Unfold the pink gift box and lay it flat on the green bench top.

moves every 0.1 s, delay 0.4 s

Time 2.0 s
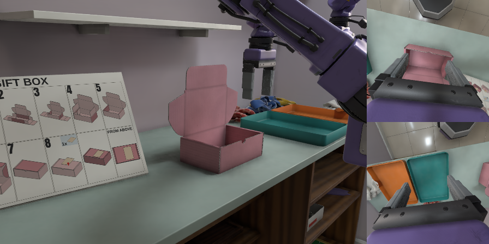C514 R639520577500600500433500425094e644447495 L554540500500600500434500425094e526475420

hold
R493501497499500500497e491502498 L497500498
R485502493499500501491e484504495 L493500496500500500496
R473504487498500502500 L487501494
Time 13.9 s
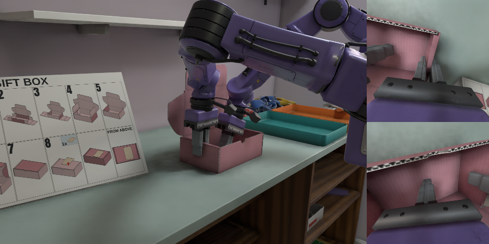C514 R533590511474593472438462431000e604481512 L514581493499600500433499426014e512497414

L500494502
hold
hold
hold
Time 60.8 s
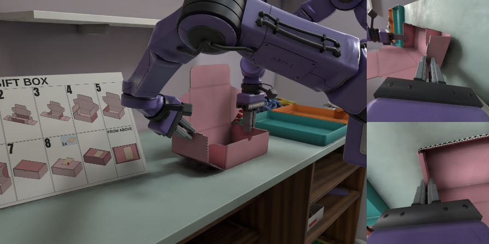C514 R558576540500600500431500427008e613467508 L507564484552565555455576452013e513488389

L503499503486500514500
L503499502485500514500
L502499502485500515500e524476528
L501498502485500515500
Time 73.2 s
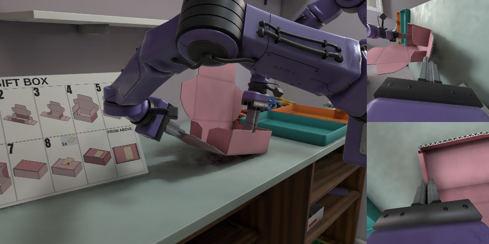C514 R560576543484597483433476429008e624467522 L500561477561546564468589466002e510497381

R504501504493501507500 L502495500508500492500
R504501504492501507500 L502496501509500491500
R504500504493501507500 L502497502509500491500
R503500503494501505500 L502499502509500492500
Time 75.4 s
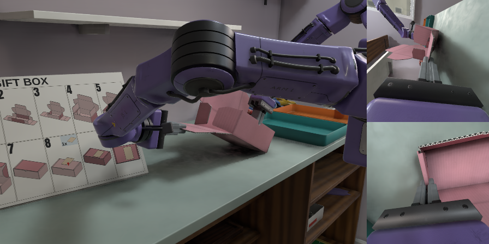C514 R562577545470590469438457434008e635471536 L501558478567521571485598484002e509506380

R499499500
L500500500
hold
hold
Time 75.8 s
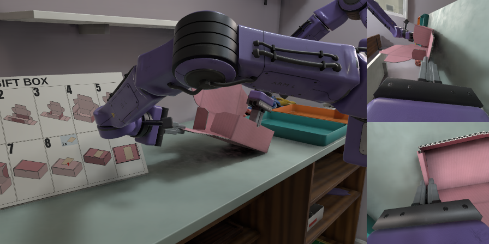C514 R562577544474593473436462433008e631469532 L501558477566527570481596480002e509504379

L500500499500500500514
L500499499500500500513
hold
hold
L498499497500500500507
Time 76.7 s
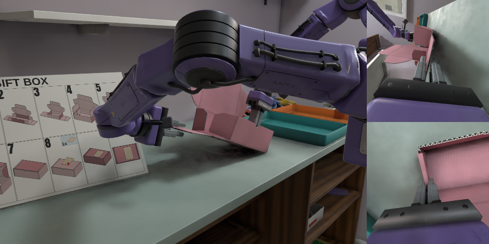C514 R562577544474593473436463433008e631469531 L501558477566527570481596480022e509504379

R500500499502500498500 L489497488495501505500
R500499499504500496500 L496500494492501507495
R499499499505499496500 L499504497491501509500
R498499498505499495500 L501504498490500510497
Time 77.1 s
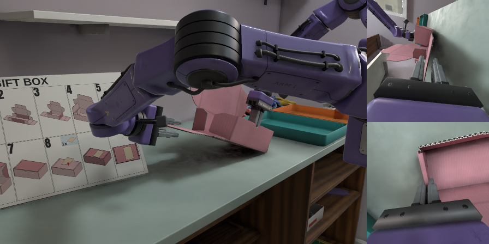C514 R562577544474593473436463433008e631469531 L496557472566528570481596479022e510504377

R497499497505500495500 L501504497490500510500
R497499496505500495500 L501503497490500510497
R497499496505500495500 L501503497490500510500
R497499496505500495500 L501502498490500510500
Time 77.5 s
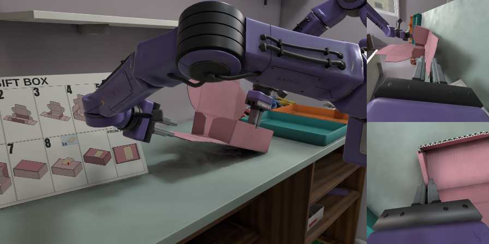C514 R561577543480596479434471431008e627468527 L495557470562543566471591469013e511500376

R497499497505500495500 L503502499489500510500
R497500497505500495500 L505502501489500510497e505484503
R497500497505500495500 L507502505490500510505
R497501497506500495500 L510503508490500510500
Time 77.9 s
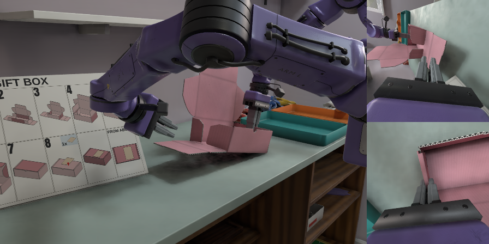C514 R560576542485598485432479429008e623466521 L495558469558555561462584460010e512495376

R497501497506500494500 L513503511490500510500
R497501497506500495500 L515502513490500509495
R497501497505499495500 L515501515490500509500
R498501498504499496500 L514501515492500508500
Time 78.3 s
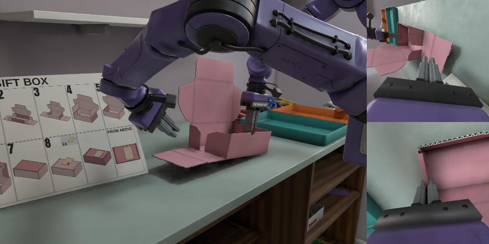C514 R559576541493599492431489428008e618466515 L498559471549570552452572449005e514489377

R498501498503500497500 L511500513493500507500
R499501499502500498500 L508500509
L504500505498500502500
hold
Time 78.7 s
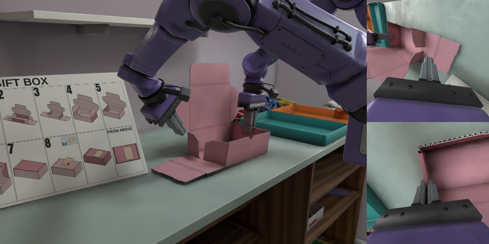C514 R558576540498600498431498428008e614467509 L502560475543579544446562443000e516482384

hold
hold
hold
L502500503499500502500
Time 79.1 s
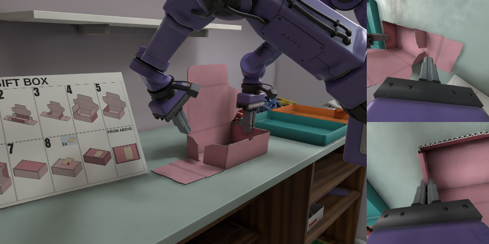C514 R558576540500600500431500428008e613467507 L504560477540582541444557441000e518479387

L504501507499499504500
L507502512498499507500
L509502515498499509500
L511502518498499511500
L512502519498499513500
L512502520497499513500
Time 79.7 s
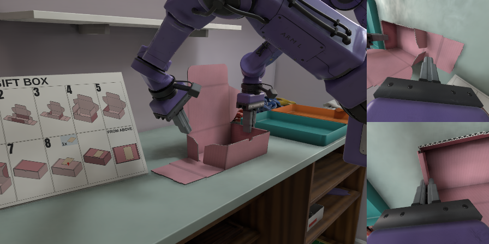C514 R558576540500600500431500428008e613467507 L505560479536584541442555440000e519477389

L512502519497499513500
L512503519497499513500
L512503518498498513500
L513505517498498513500
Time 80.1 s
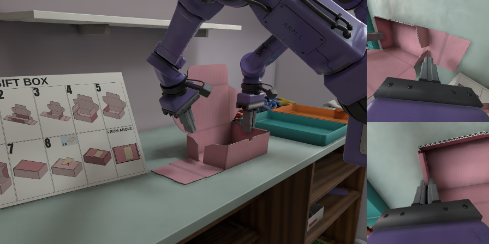C514 R558576540500600500431500428008e613467507 L509561485524589539436544437000e523471396

L513505517498498513500
L514507519498498513500
L514509520498498512500
L515511521499498512500
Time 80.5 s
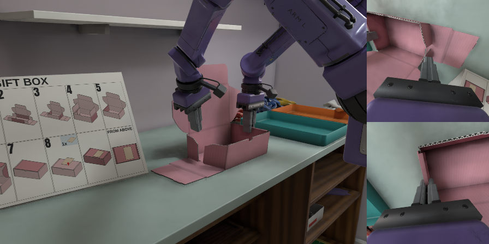C514 R558576540500600500431500428008e613467507 L513562492509593536431532435000e531464406

L515513520499497512500
L512515518499497512500
L508516514499497512500
L503518510499498509500
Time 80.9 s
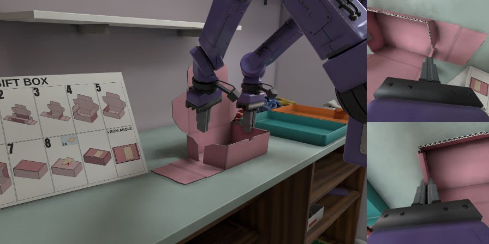C514 R558576540500600500431500428008e613467507 L517565497497594534429522433000e541460418

L499521507500499506500
L496524505
L494526504
L492522504501500500500
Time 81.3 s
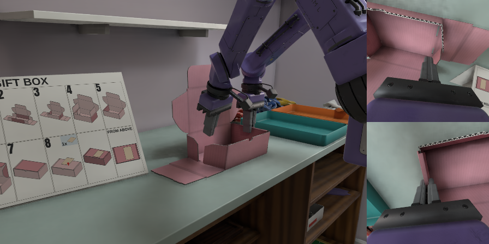C514 R558576540500600500431500428008e613467507 L521570503482593532429510430000e554460431

L490516502502501500500
L484509497505501501500
L480505491507502501500
L478503487509502501500
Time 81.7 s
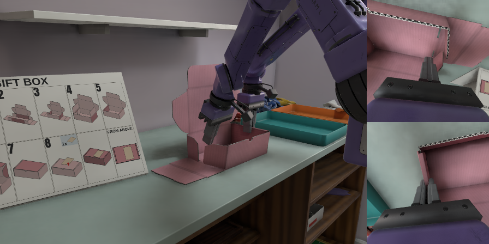C514 R558576540500600500431500428008e613467507 L519579505479592532429508430000e554464437

L479503486510503500500
L481503489512504501500
L481503493512505501500
L478504500513505501500
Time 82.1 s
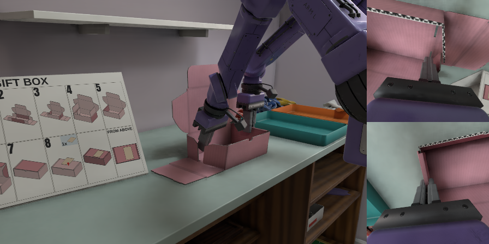C514 R558576540500600500431500428008e613467507 L514581504479590537428511431000e548466435

L476504507514506501500
L474505510513505501500
L475504510512505502500
L475503508510504502500
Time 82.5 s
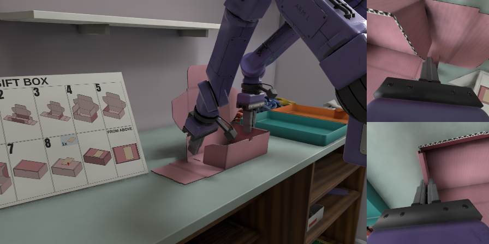C514 R558576540500600500431500428008e613467507 L508582500480584550425519437000e537468427

L478502506508503501500
L481501505506502501500
L485501503504502501500
hold
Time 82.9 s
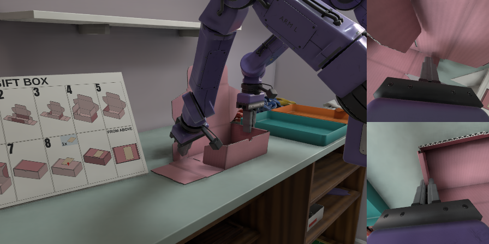C514 R558576540500600500431500428008e613467507 L498584504483575564420527446000e524476419

hold
hold
hold
hold
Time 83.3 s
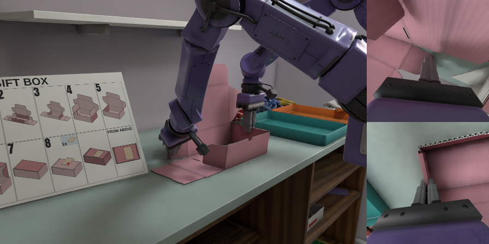C514 R558576540500600500431500428008e613467507 L493584505484571569419529450000e518482413

L500500502499499499500
L501499502497499498500
L507497499494498497500
L513495495491497497500
L520492490488496496500
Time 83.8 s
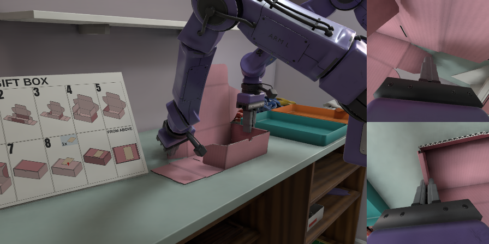C514 R558576540500600500431500428008e613467507 L493584505484571569419530450000e518482413

L523490488487496496500
L523492489486496496500
L522495494486496496500
L522497501486496496500
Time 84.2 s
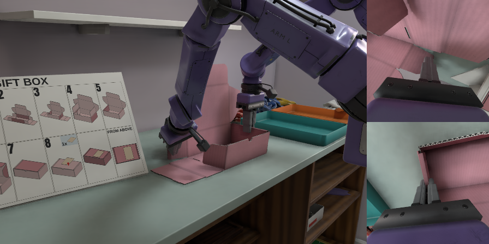C514 R558576540500600500431500428008e613467507 L496583504484577562421528445000e523477416

L524496507486497496500
L525496510486497496500
L526497510487497496500e520497520
L527498507487497496500
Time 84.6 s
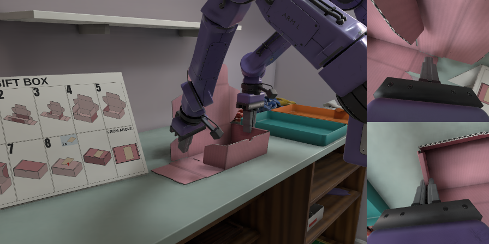C514 R558576540500600500431500428008e613467507 L504580501486587548425522437000e532470422

L527499503487498495500
L526500500486499495500
L524501496486499494500
L518503491486499492500
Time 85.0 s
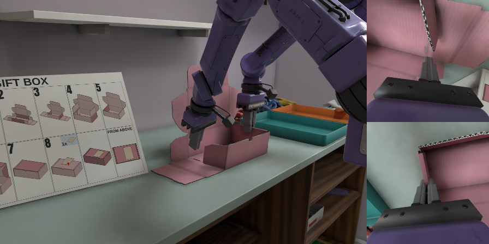C514 R558576540500600500431500428008e613467507 L513579504488594533429516432000e539468429

L511504484487499489500
L503504479489500489500
L498504476493500490500
L496503475497500493500
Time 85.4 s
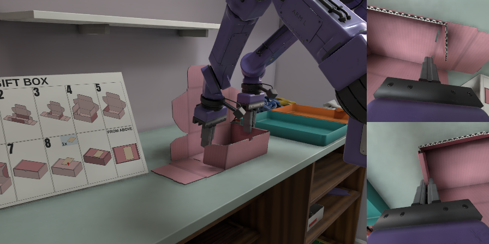C514 R558576540500600500431500428008e613467507 L521580503496599516431509428000e542469433

L499504474500500494500
L503503474502501495500
L505503475504500496500
L504502476504500497500e488495474
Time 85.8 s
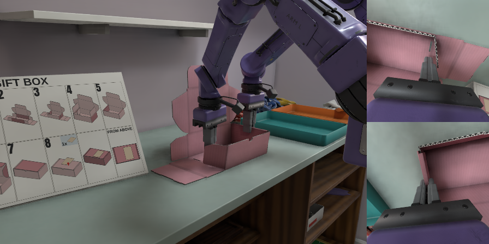C514 R558576540500600500431500428008e613467507 L521580496506599508432510427000e537471430

L500502476503500497500
L495502475503500497500
L492502476
L498502479502500498500
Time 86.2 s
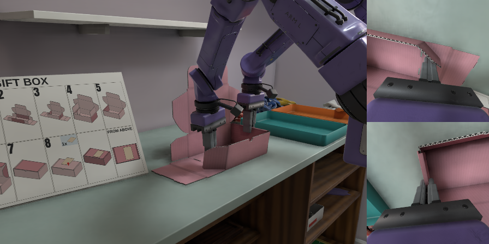C514 R558576540500600500431500427008e613467507 L522581487511599512432516428000e533469422

L505501485502500497500
L512500489502500497500
L513499493502500498500
L510500496
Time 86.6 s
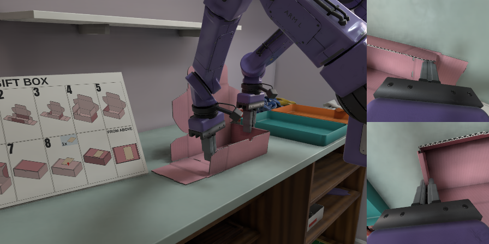C514 R558576540500600500431500427008e613467507 L521582479514598515433520429000e529468413

hold
L501500500
hold
hold
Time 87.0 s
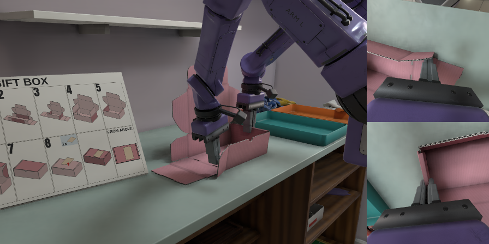C514 R558576540500600500431500427008e613467507 L525581476516597517433523429000e529467410

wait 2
L500499502501500499500
L498499505
R499501500 L490497513502500498500
L482497520502500498500
R499501499 L481497527504500496500
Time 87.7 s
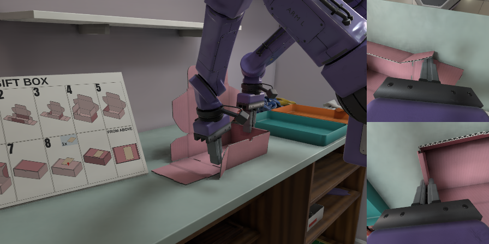C514 R558576540500600500431500427008e613467507 L525581476516597517433524429000e529467410

L486499530505500495500
R500501499 L497499535507500493500
L507498539508500492500
L516497542509500492500
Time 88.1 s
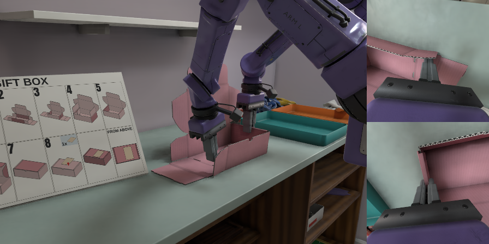C514 R558576540500600500431500428008e613467507 L521580482519596520434527430000e526470411

L521497543509500492500
L524498540509500492500
L524500537508500492500
L525503535508500493500
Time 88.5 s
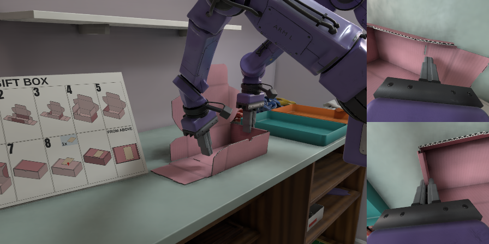C514 R558576540500600500431500428008e613467507 L521580494527592527437538433000e521478414

L526505534508500493500
R500500500 L527507534508500493500
L527508532508499493500
L527509531507499494500
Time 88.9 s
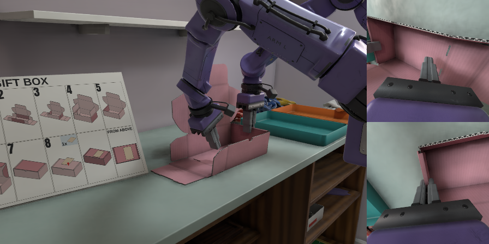C514 R558576540500600500431500428008e613467507 L529580507535587536441550437000e520484419

L526509529507500494500
L526509528506500495500
L524508526505500495500
L521507522504500496500
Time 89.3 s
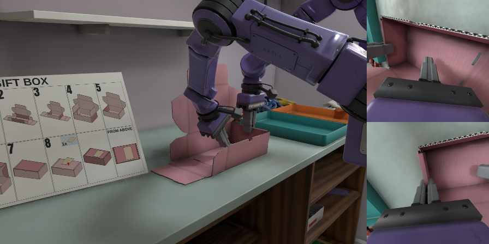C514 R558576540500600500431500428008e613467507 L539583520542580544446561442000e519491425

L516506516503500497500
L509504510
hold
hold
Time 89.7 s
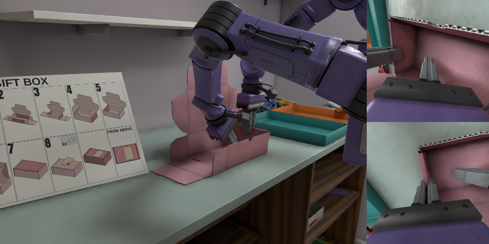C514 R558576540500600500431500428008e613467507 L547585528546575548449567446000e519498431

hold
B499500500
B491500500
B476500500
